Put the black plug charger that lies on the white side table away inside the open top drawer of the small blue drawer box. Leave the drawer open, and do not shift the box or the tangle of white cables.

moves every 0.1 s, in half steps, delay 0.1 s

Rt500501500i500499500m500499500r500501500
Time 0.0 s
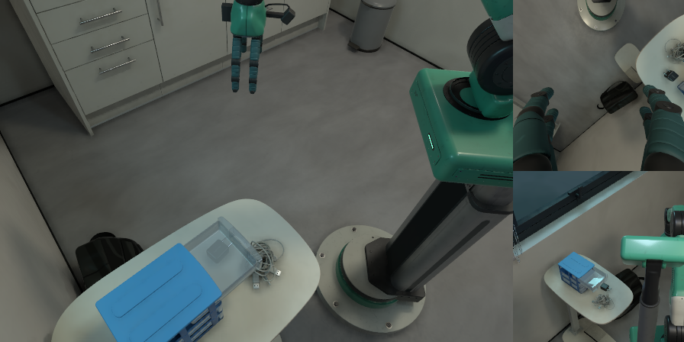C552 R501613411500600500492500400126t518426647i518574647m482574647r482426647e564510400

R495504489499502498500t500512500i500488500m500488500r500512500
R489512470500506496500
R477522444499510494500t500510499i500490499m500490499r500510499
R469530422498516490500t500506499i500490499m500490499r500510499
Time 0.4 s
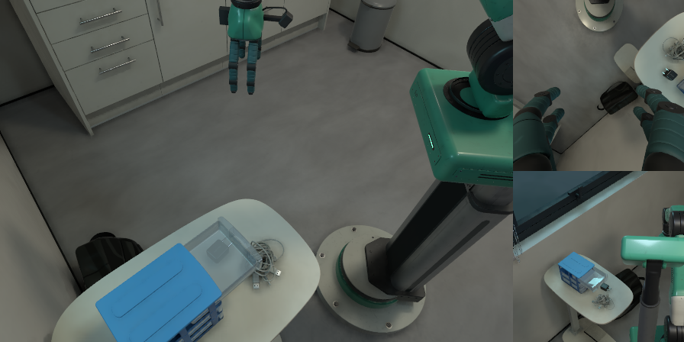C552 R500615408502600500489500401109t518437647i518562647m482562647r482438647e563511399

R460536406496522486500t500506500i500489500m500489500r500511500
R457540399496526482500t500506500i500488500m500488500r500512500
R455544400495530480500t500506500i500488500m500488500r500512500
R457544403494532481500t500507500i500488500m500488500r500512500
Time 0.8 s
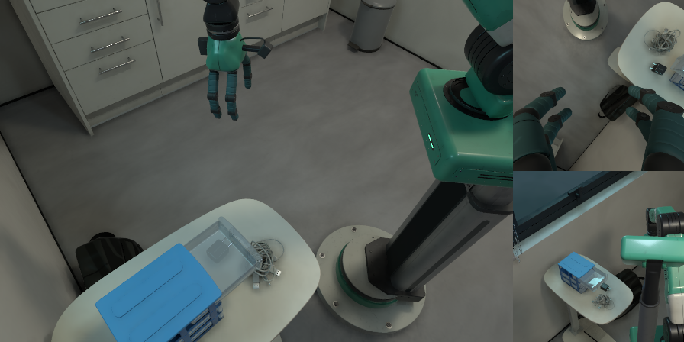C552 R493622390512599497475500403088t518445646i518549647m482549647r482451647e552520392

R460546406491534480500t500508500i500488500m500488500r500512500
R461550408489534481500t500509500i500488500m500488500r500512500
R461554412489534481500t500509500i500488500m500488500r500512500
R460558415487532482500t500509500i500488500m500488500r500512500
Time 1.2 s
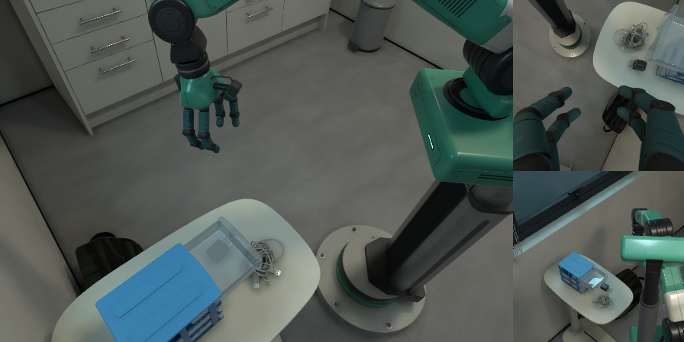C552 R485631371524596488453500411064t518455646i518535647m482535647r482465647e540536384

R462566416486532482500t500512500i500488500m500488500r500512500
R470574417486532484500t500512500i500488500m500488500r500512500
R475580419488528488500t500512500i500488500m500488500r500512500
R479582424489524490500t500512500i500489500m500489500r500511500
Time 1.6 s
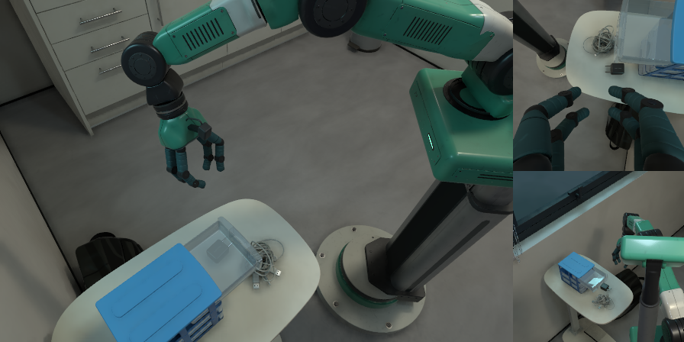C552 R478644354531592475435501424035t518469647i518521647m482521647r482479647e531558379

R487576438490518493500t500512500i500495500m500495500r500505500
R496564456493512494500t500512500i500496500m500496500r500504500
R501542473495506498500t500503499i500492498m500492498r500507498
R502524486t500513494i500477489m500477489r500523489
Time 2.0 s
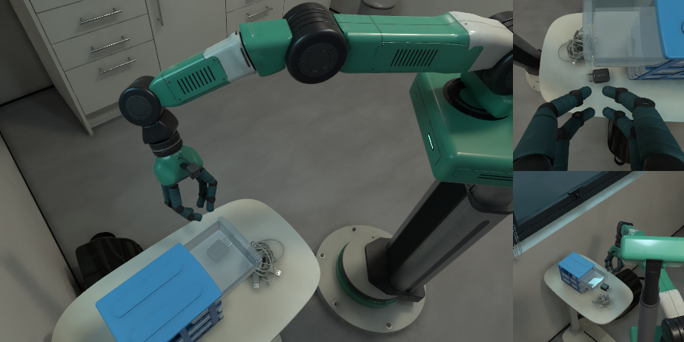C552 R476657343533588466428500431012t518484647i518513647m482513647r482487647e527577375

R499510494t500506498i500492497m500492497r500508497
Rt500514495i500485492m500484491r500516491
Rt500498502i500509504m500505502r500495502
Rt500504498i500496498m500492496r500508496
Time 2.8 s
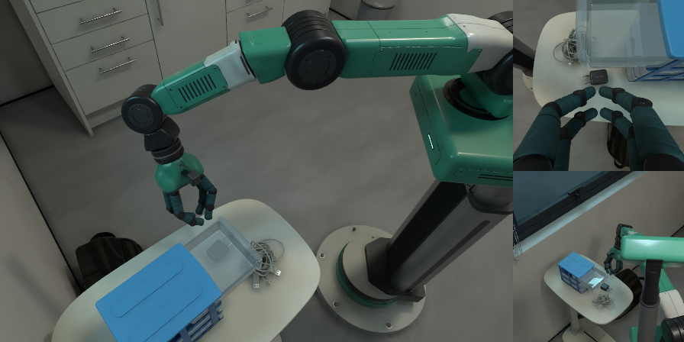C552 R477660342532588465427499431005t518489646i518510646m482510646r482490646e527580375

R515554485
R518564472
R522564466
R520556467501502502500
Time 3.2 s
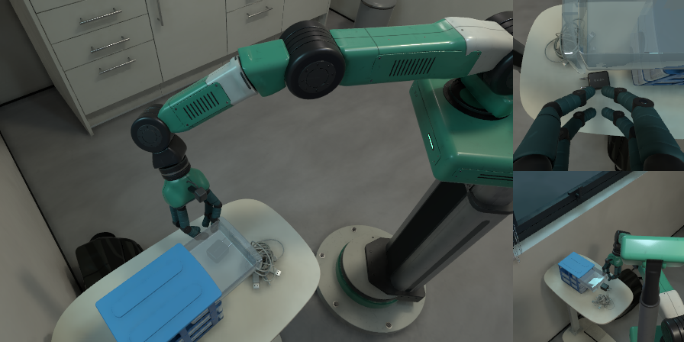C552 R480670338532588465427500431008t518488646i518512647m482512646r482488646e527583373

R514542478
R507528492
R504516505
R506516513
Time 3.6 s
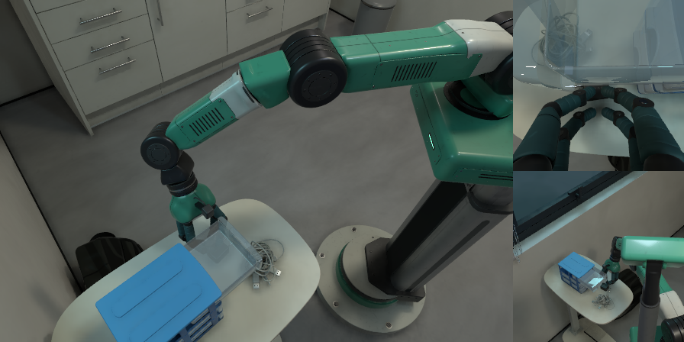C552 R482676334531588465427499432007t519489646i518512646m482512646r482488646e528585370

R507516525t500499501
R509514540t500498501
R511514554504500498500i500499501
R514514560t499497501
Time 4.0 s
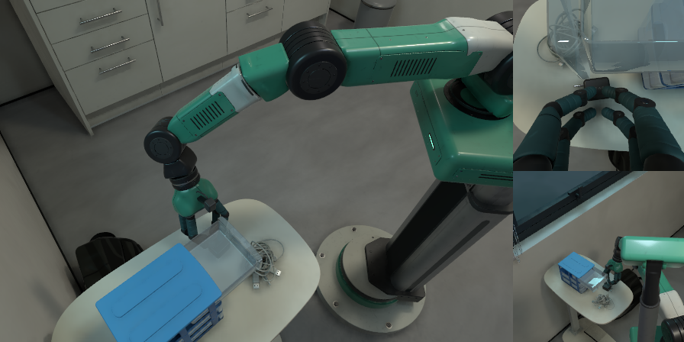C552 R483676339531588464427498432007t519490646i518513646m482512646r482488646e527583372

R516514565t499496502
R516516565i500499501
R514516561t499496502
R511516554
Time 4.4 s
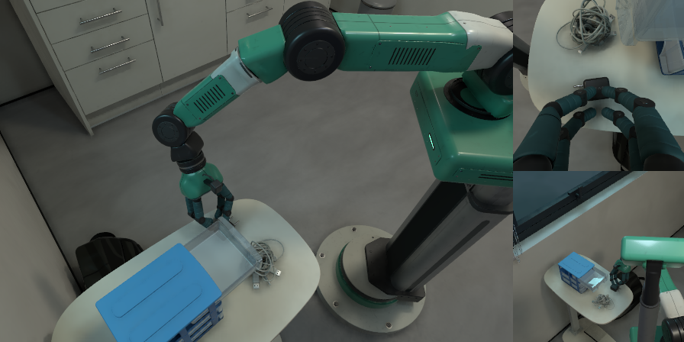C552 R485676350531588464426499432007t519490646i518513646m482512646r482488646e527578378

R510516542t499495502i500498501
R509514531
R506502519
R504490509t499495502i500499501
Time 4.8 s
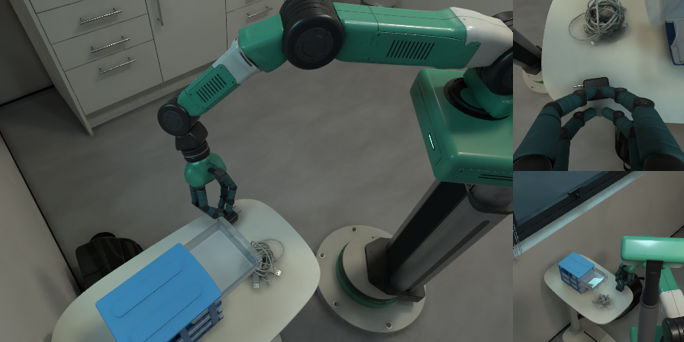C552 R487676357532588464426499432007t519489646i518512646m482512646r482488646e527575383

R501478502t499495502
R502470499t500498500
R502474499t500502499
R500486500t501503498i500501499
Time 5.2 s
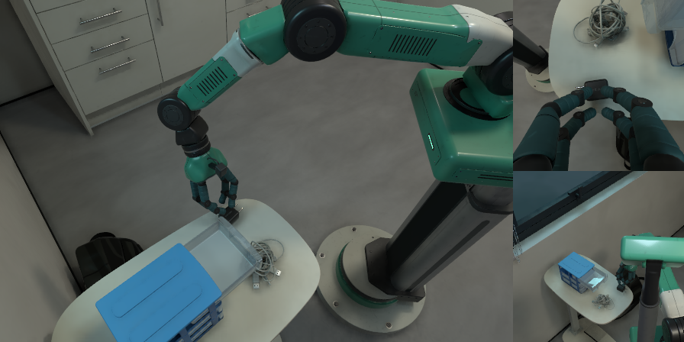C552 R487672357532588466427500432011t518484648i518511647m482512646r482488646e527571383

R500494500t501503499
hold
Rt500501500
hold
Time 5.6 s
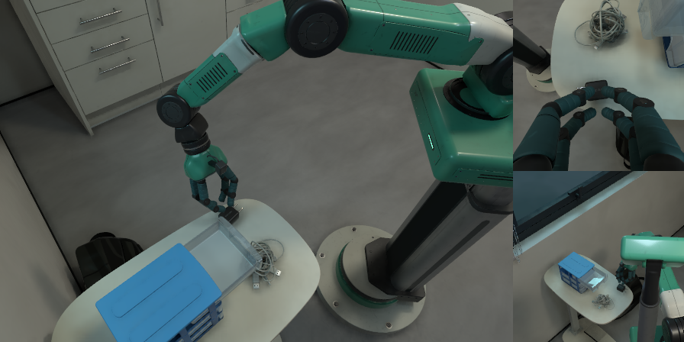C552 R487671357532588466427500432008t519488646i518512646m482512646r482488646e527570383

Rt500499500i500502500m500502500r500498500
R502494499501506502500t500487500i500513500m500514500r500486500
R504484498504516505500t500477500i500522500m500523500r500477500
R504476498510534507500
R505478498515552509500i500512500m500512500
R505482496519566509500
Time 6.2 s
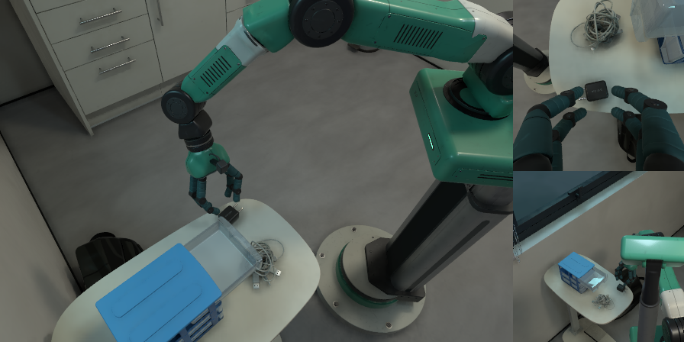C552 R487668357526590465420500440046t519468647i518530647m482531647r482470647e529563383

R506482495522572510500
R506484493523574507500
R507486492526574504500
R507488490526572499500
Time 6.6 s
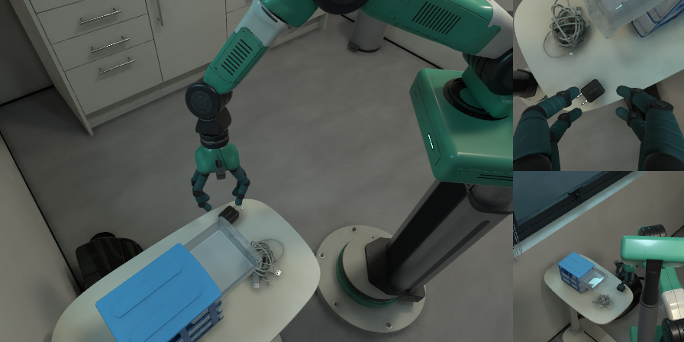C552 R488665356505596471402500482053t519465647i518534646m482535646r482465646e534548380

R506490489525572497500
R508494488524570494500
R509498485523570492500
R507502486520564491500
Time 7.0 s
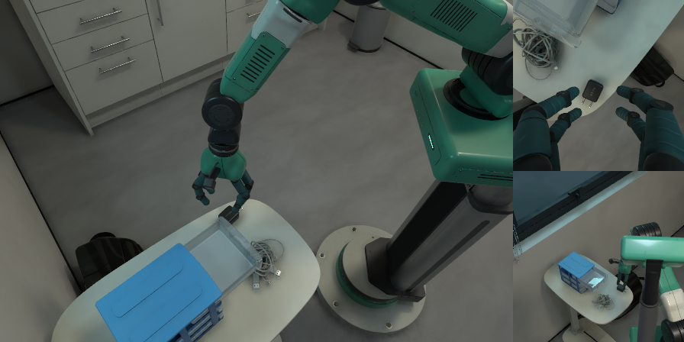C552 R489663355496599487405500530054t519465647i518534646m482535646r482465646e538543373

R508506488516554491500
R505508491510538493500
R506506493505520496500
R503504497
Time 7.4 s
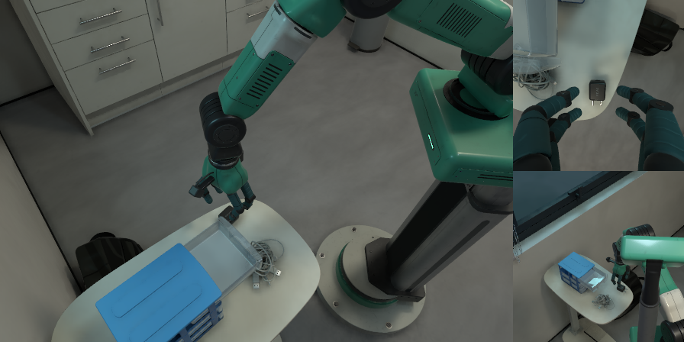C552 R490664353499600499422500562054t519465647i518534646m482535646r482465646e539544367

R502502499500502500500
hold
hold
hold
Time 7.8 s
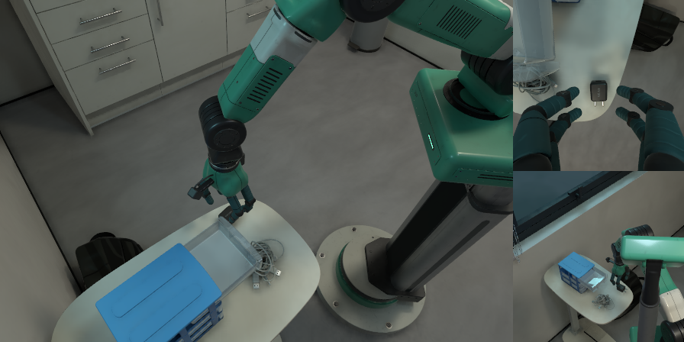C552 R491665352500600500424500565054t519465647i518534646m482535646r482465646e539545366

R501512502
R502526504
R503542507
R503548507
R504548505
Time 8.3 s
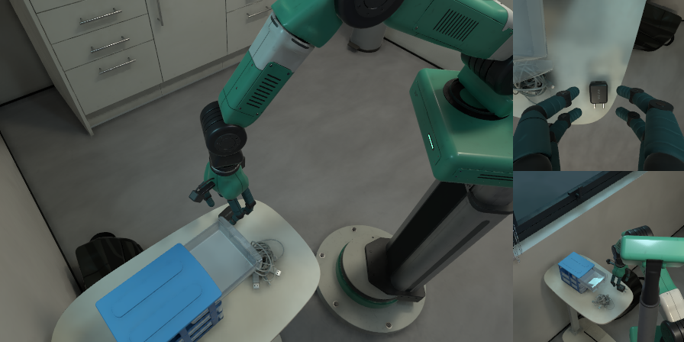C552 R491669353500600499424500565054t519465647i518534646m482535646r482465646e537547366

R501540502
R500528500
R500516500
hold
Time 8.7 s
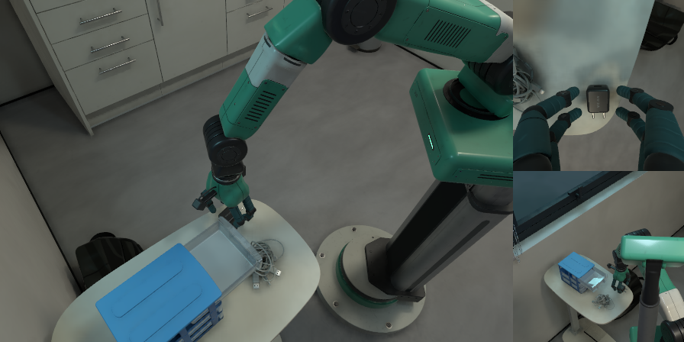C552 R491677354500600500424500565054t519465647i518534646m482535646r482465646e535553366

hold
hold
R498500501t500512500i500488500m500488500r500512500
hold
Rt500512500i500488500m500488500r500512500
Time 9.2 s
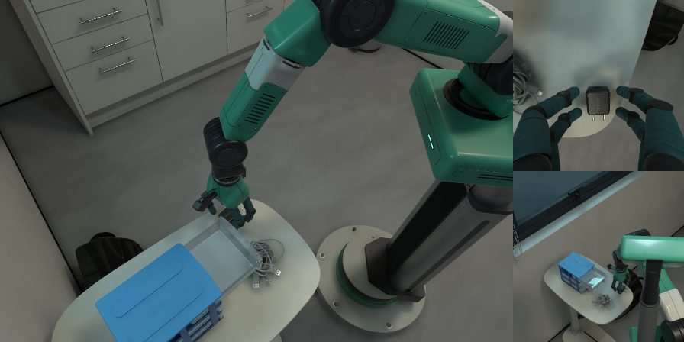C552 R491678354500600499424500565049t519467647i518532647m482533647r482467647e535554366

Rt500503499i500495499m500496499r500504499
Rt500507498i500489497m500489497r500511497
Rt500513495i500480493m500481493r500519493
Rt500516495i500478492m500478492r500523492
Rr500522492
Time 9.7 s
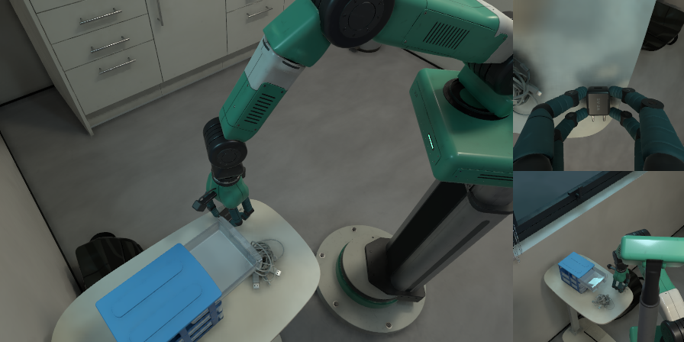C552 R491678354500600499424500565029t519478646i518522646m482522646r482477646e535554366

R502492499i500479492
R504476498
R505452498
R510432498
R512414492502502499500
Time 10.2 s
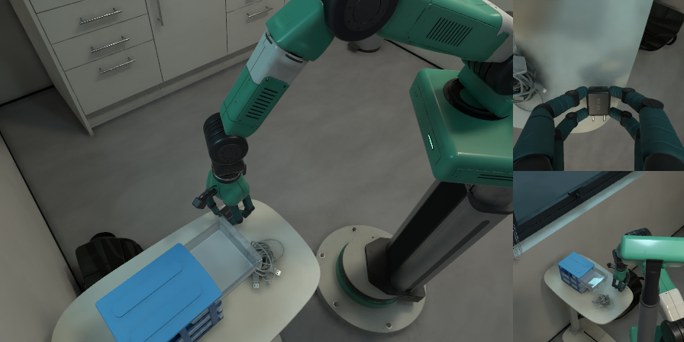C552 R492673353500600499424500565028t519478646i518522646m482522646r482477646e536550366

R513400485502504499500
R510394474500506500500
R507396462500506500500
R503406448499508498500
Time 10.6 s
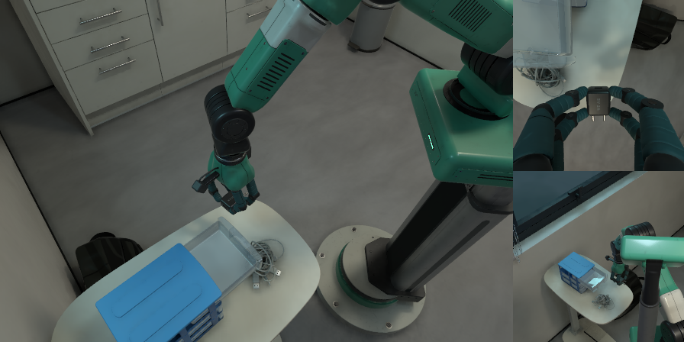C552 R494655351499600500425500566028t519478646i518522646m482522646r482477646e543537366

R497416435499508498500
R491432421499508498500
R487452407500506500500
R482476401502506499500
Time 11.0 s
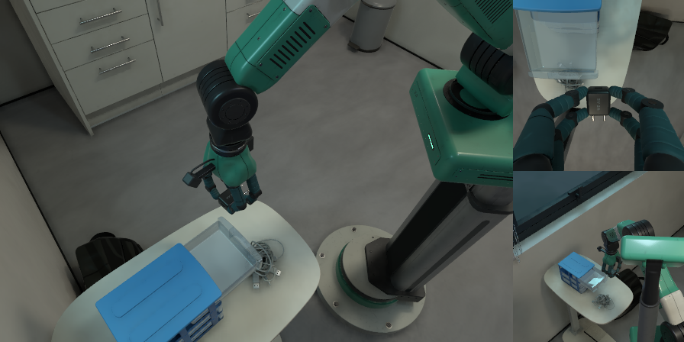C552 R494638339500600499429500570028t519478646i518522646m482522646r482477646e550530361

R479500400
R479520415500504500500
R485530437
R489528461
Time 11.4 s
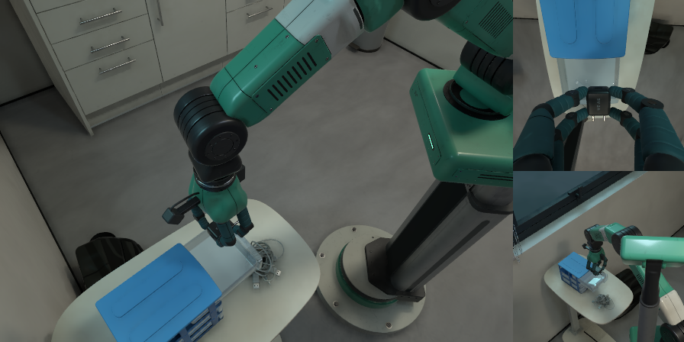C552 R490637320500600501431500572028t519478646i518522646m482522646r482477646e549538351

R494520481
R498510495
R500504500
hold
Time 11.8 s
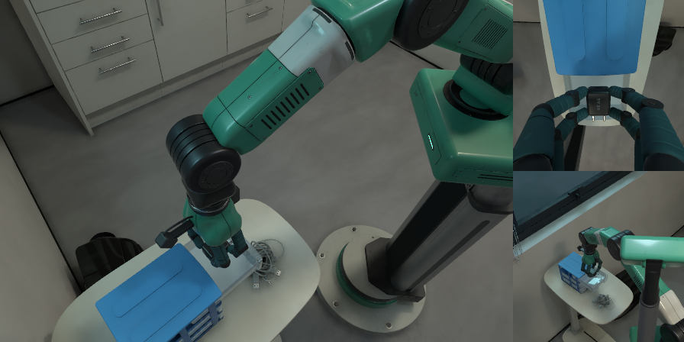C552 R489641315500600500431500573028t519478646i518522646m482522646r482477646e547543347

hold
R502512499
R502524499498500501500
R503540497
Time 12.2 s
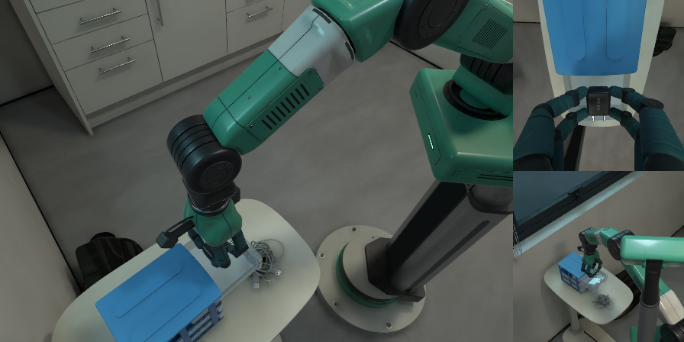C552 R489641315500600500431500573028t519478646i518522646m482522646r482477646e547543347

R501546497
R501546497
R502536499
R500524500
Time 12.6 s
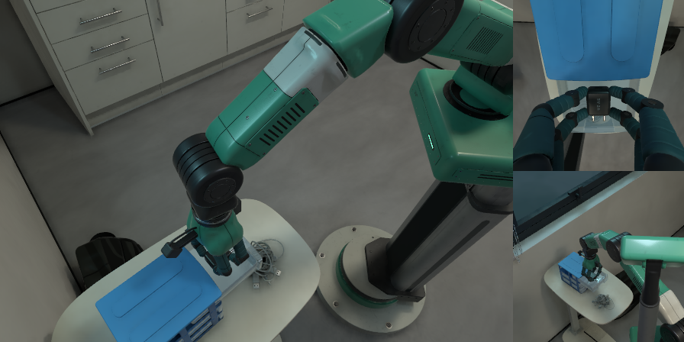C552 R489650314500600499431500573028t519478646i518522646m482522646r482477646e546547346

R500514500
R500506500
hold
hold
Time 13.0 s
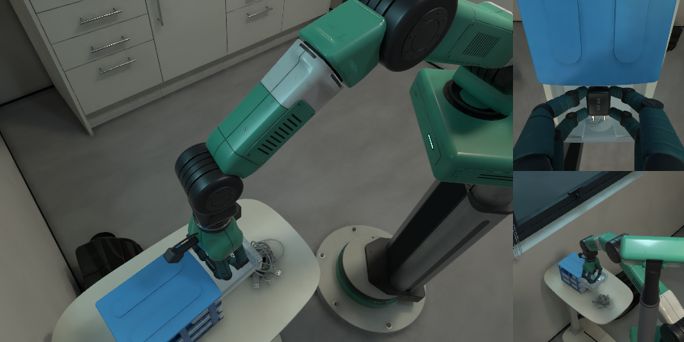C552 R489653314500600499431500573028t519478646i518522646m482522646r482477646e545549346

hold
Rt500507498i500489497m500489497r500511497
Rt500499500i500499500m500499500r500501500
Rt500498500i500502500m500502500r500498500
Rt500496500i500504500m500504500r500496500
Ri500504500m500504500
hold
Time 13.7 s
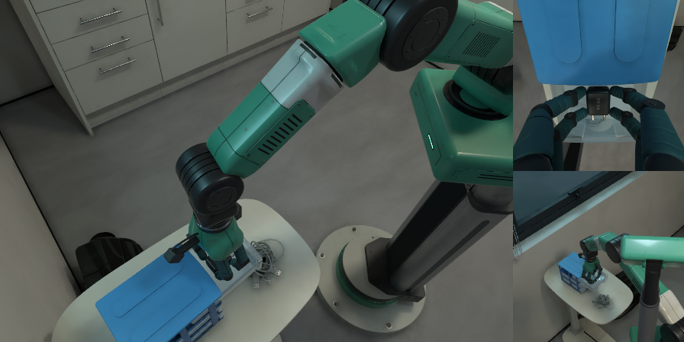C552 R489653314500600499431500573034t519475646i518525647m482525646r482475646e545549346

Rt500498500i500502500
Rm500501500r500499500
R500492500i500501500m500501500r500499500
R500478500r500499500
R500456500
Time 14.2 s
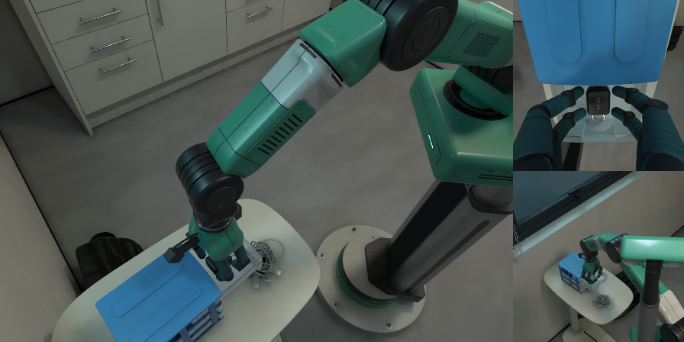C552 R489653314500600499431500573040t519472646i518528647m482528646r482472646e545549346

R501434502
R509414505
R520398511
R534400518
